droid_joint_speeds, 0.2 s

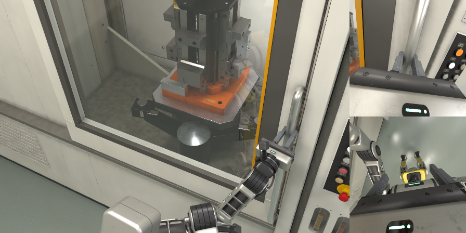R joints 139 10 -78 77 -42 115 -96, 277 1 1363, 0 0 -100, 0 -100 0, 110. L joints 81 -9 -2 70 128 62 23, 663 267 1458, 80 57 16, 58 -82 0, 23. Torso joints 455. Camera 115 -474 2421, 16 69 -71, 96 -28 -5

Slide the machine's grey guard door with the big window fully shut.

[0.00, 0.00, 0.00, 0.00, 0.00, 0.00, 0.00, 0.00, 0.04, -0.02, -0.01, -0.12, -0.05, -0.03, 0.09, 1.00, 0.000]
